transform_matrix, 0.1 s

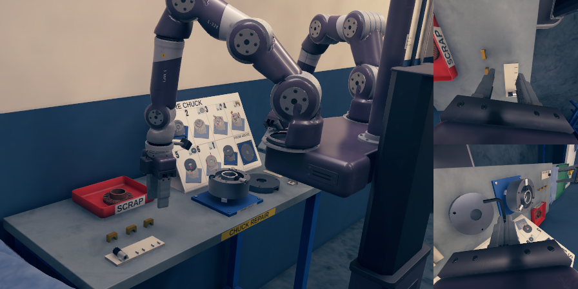R 388 -161 144, -2 71 -71, -1 71 71, 5. L 339 341 116, 0 0 -100, -98 21 0, 47. Base. Camera -486 1050 616, 64 -71 -30, -73 -68 7
right matrix: -1.000 -0.015 -0.016 0.388 -0.022 0.708 0.706 -0.161 0.001 0.706 -0.708 0.144; gripper: 0.005
left matrix: -0.213 -0.977 0.001 0.339 -0.977 0.213 -0.005 0.341 0.004 -0.002 -1.000 0.116; gripper: 0.047
base: 0.000 0.000 0.000

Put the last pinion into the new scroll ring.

right matrix: -1.000 -0.014 -0.016 0.388 -0.022 0.708 0.706 -0.161 0.001 0.706 -0.708 0.144; gripper: 0.000
left matrix: -0.140 -0.990 0.000 0.333 -0.990 0.140 0.004 0.383 -0.004 0.001 -1.000 0.096
